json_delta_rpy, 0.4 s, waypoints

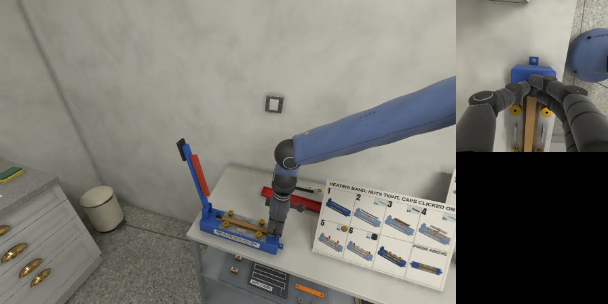R 649 -95 99, 0 0 -100, -98 18 0, 3, tips 0 -15 176, 15 4 175, -15 17 179. Camera 146 10 767, 83 14 -54, 16 -99 0

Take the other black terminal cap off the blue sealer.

{"arm": {"position": {"x": 0.0, "y": -0.3, "z": 5.2}, "grip": 0.00, "thumb": {"thumb_x": 0.0, "thumb_y": 16.3, "thumb_z": -7.4}, "index": {"index_x": 0.0, "index_y": -6.6, "index_z": -2.9}, "middle": {"middle_x": 0.0, "middle_y": -18.2, "middle_z": -7.9}}}
